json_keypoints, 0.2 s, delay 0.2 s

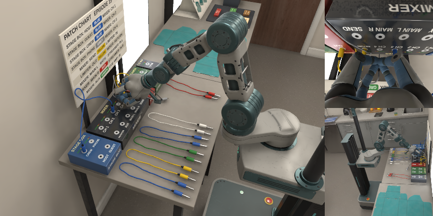R 686 34 956, 73 -2 -69, 49 72 50, 7, tips 0 -12 153, 8 0 152, 0 14 156, -13 0 155. Base. Camera 215 845 1758, 24 -69 -68, -94 -35 2
{"arm": {"points": [598.8, 36.2, 1038.2, 679.3, 24.5, 949.0, 692.4, 44.0, 962.4], "thumb": [0.0, -12.1, 153.4], "index": [7.9, 0.0, 152.0], "middle": [0.0, 13.9, 155.5], "ring": [-13.4, 0.0, 155.0]}, "base": [0.0, 0.0, 0.000]}

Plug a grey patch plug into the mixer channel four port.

{"arm": {"points": [599.0, 36.6, 1034.3, 681.3, 27.4, 947.0, 691.0, 41.8, 956.9], "thumb": [0.0, -8.3, 151.3], "index": [2.5, 0.0, 148.6], "middle": [0.0, 0.5, 147.8], "ring": [-1.0, 0.0, 147.6]}, "base": [0.2, 0.0, 0.000]}
